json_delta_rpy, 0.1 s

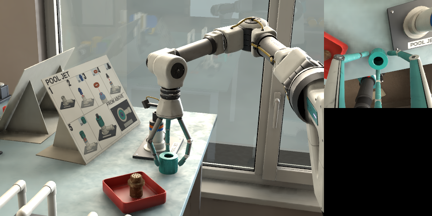R 448 -315 37, 0 0 -100, -77 -64 0, 64, tips 0 -38 199, 34 20 200, -33 19 199. Base. Camera 334 989 638, 10 -94 -31, -99 -11 2

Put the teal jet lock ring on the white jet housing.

{"arm": {"grip": 0.27, "thumb": {"thumb_x": 0.0, "thumb_y": -2.2, "thumb_z": 0.0}, "index": {"index_x": 1.6, "index_y": 1.1, "index_z": 0.0}, "middle": {"middle_x": -1.8, "middle_y": 0.9, "middle_z": 0.0}}}
